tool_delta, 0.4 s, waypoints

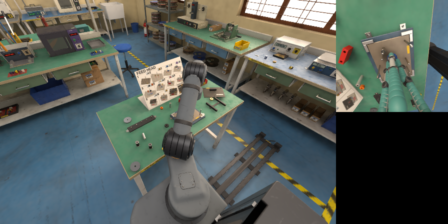R 167 714 697, 0 100 0, 91 0 -41, 20. Base. Camera 762, 0 72 69, 100 0 0

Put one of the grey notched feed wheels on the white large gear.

R491485454500500499500 B500500500
